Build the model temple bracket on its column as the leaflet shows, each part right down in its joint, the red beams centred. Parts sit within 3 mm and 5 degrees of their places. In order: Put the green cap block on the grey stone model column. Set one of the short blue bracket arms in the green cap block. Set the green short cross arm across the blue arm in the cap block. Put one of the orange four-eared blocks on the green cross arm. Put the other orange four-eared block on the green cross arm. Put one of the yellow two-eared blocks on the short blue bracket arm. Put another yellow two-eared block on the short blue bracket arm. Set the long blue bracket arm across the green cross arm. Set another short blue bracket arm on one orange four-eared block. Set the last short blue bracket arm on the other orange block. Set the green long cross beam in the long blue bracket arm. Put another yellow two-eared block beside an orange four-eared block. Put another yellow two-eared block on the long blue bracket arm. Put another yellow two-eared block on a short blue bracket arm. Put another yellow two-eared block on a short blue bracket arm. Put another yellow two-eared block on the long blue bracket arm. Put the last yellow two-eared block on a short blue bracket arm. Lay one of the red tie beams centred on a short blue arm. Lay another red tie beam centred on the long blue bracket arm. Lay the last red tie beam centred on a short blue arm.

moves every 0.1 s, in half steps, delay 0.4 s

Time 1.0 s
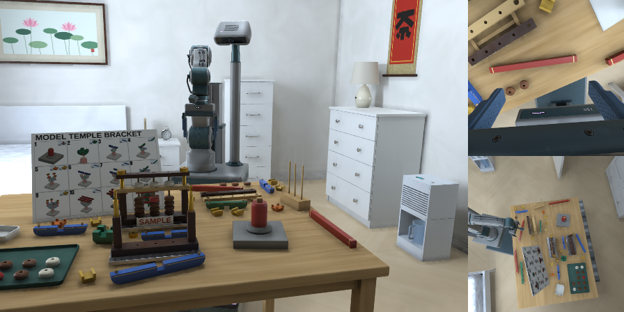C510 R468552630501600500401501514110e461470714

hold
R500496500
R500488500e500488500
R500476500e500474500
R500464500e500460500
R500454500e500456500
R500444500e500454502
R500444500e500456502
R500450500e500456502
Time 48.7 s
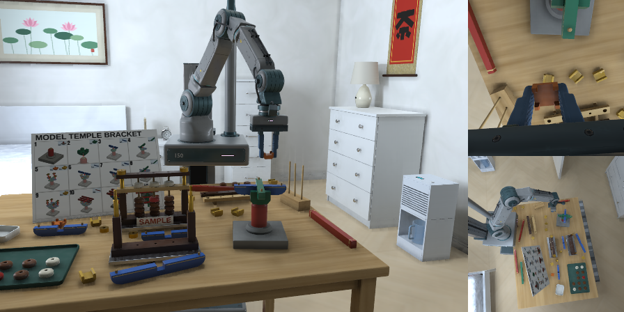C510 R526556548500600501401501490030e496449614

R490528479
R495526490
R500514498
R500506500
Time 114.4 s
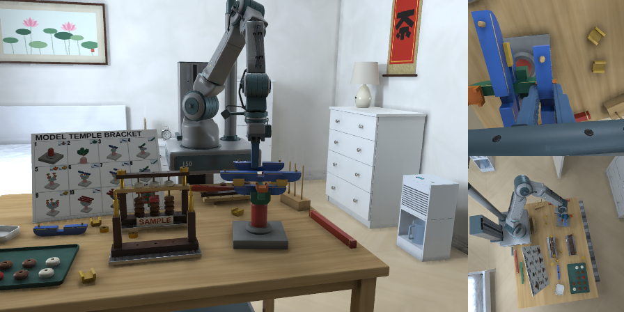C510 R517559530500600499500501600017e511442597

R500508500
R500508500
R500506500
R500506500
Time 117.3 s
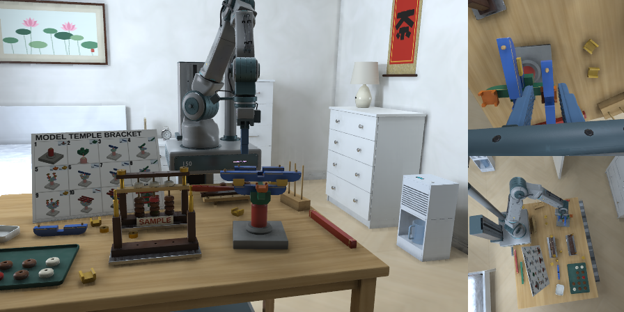C510 R506547529500600499499501600031e503436601

R388502490500498500500
R391502489500496502500
R390504490
R388506490500496500504
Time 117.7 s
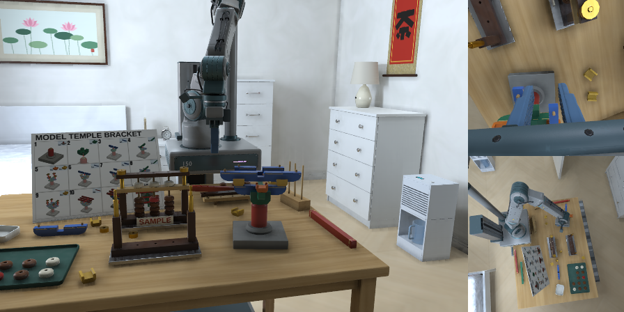C510 R484547528500600499497501600031e495435598

R388506490500496500500
R388504490500496500497
R388504490500496500500
R388504490500496500500e464520455
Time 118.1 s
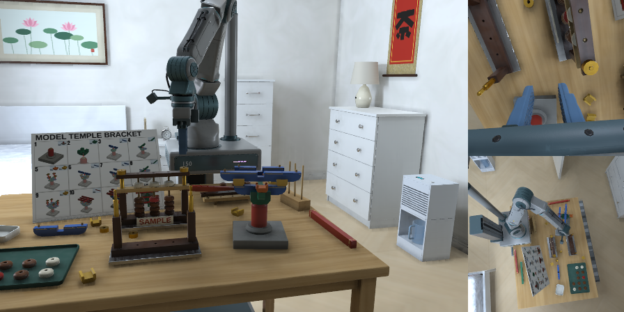C510 R462548526500600499495501600031e488435592

R386504490500496502500
R388504490500496502500
R386504490
R386504490500498500504
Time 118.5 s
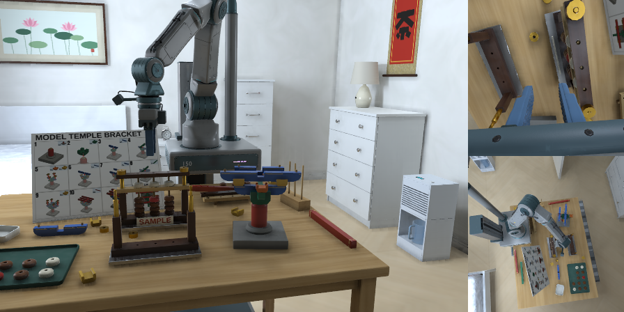C510 R439549524501600500491501600033e480437584

R391504489500496500500
R390506490
R390514492500496500500
R392524493
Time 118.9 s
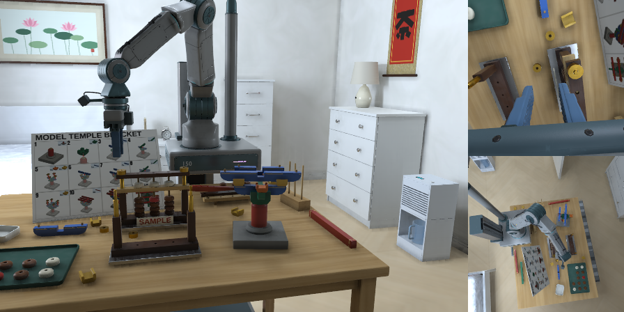C510 R416550522500600500489500599033e470442574

R400542493498496500500
R410558492498496502503
R426578494
R444590493500498500497
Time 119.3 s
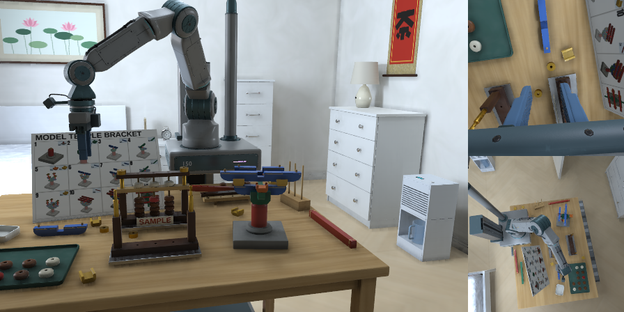C510 R393552521501600500486500599037e457450566

R464598495e459564466
R480598498e471560469
R494594499
R498582500
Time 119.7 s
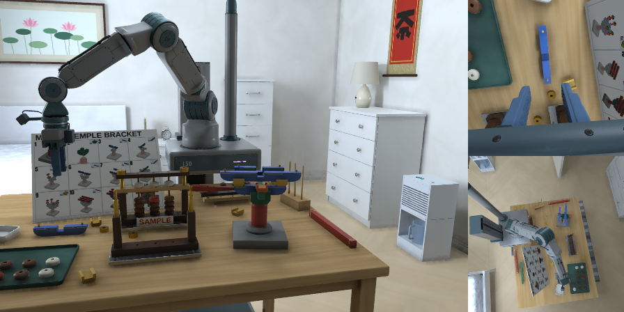C510 R376565519500600500484500599038e443461559

R500568500
R502558498
R502546500
R500534500
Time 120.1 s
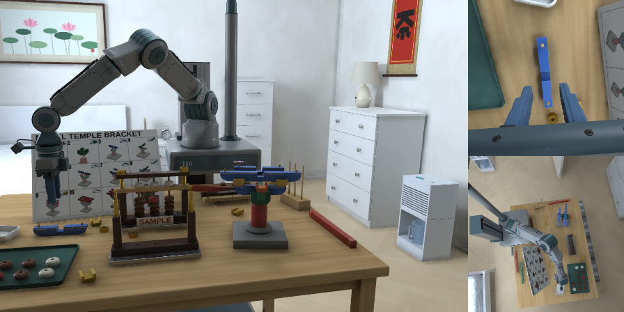C510 R372584519501600500484500599035e435474553

R500518500
R502506500
hold
hold
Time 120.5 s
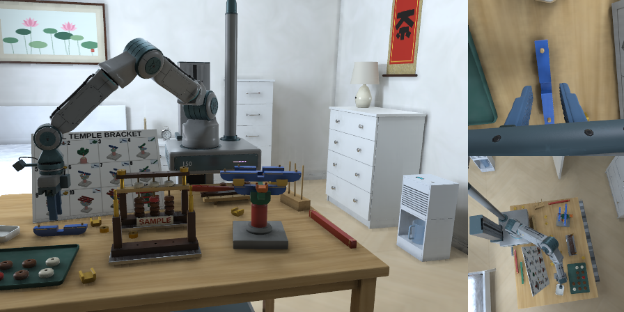C510 R372596519501600500484500599035e432481550

R498508498500500502503
R498516498
R498522498500498502495
R498524500
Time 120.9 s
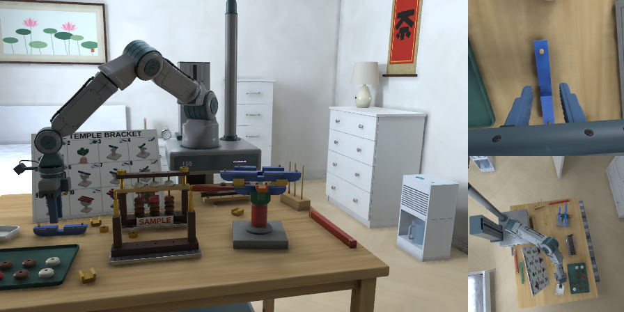C510 R372597519501600500484500599035e431482550

R500524500
R500522500
R500518500
R500516500
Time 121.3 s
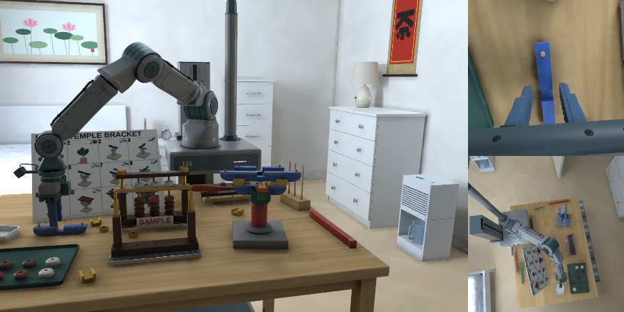C510 R372600519500600500483500599033e431484549

hold
hold
hold
R500500500500500500493
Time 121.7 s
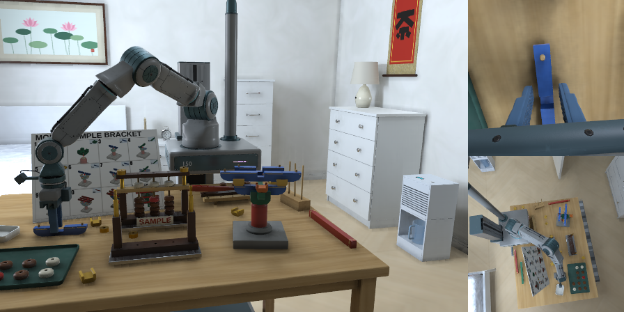C510 R372605519499600500483500599033e430487549

R500500500
R500500500500500500493
hold
R500500500500500500493
hold
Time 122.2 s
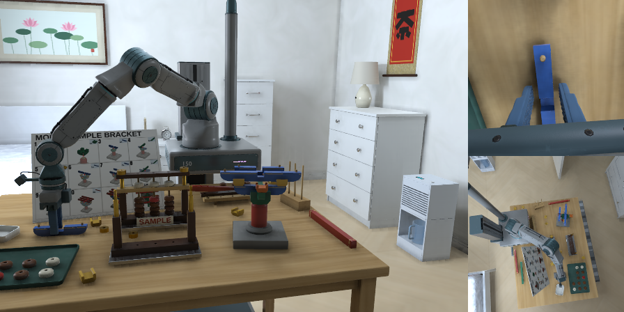C510 R372606518499600500483500599025e430487548

hold
hold
R500500500500500500493
R500500500500500500504
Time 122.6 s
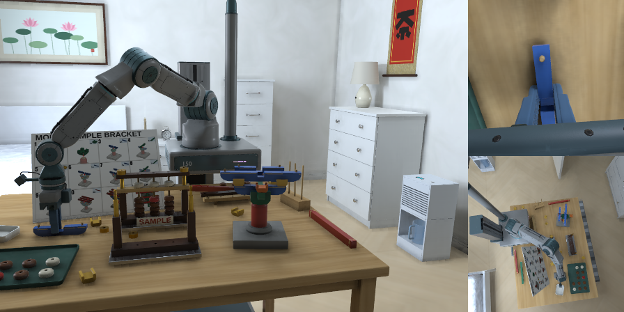C510 R372606518499600500483500599017e430487548

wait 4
R500486500
R500472500
R500456498
R500446498
R498434496
R500424498
R500412496
